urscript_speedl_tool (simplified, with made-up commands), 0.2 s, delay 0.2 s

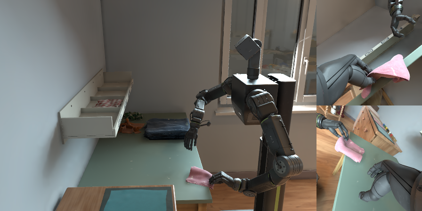R 193 773 1549, 0 100 0, -52 0 -85, 50, tips 12 8 104, 18 71 106, 3 71 105, -11 71 102, -23 73 92. L 263 852 1300, -90 41 18, 40 91 -8, 0, tips 13 -29 105, 19 -42 105, 1 -41 106, -11 -39 103, -23 -40 92. Base. Camera 867, -1 31 95, 100 2 0

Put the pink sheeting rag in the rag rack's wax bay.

right: speedl(in_tool([-0.027, -0.014, -0.038, -0.18, 0.00, -0.02]), a=5)
right: rq_move(97)
right: set_thumb([0.000, 0.000, 0.000])
right: set_index([0.000, 0.000, 0.000])
right: set_middle([0.000, 0.000, 0.000])
right: set_ring([0.000, 0.000, 0.000])
right: set_little([0.000, 0.000, 0.000])
left: speedl(in_tool([-0.008, -0.079, -0.012, -0.19, 0.07, 0.03]), a=5)
left: rq_move(255)
left: set_thumb([0.000, 0.000, 0.000])
left: set_index([0.000, 0.000, 0.000])
left: set_middle([0.000, 0.000, 0.000])
left: set_ring([0.000, 0.000, 0.000])
left: set_little([0.000, 0.000, 0.000])
set_base([0.000, 0.000, 0.00])
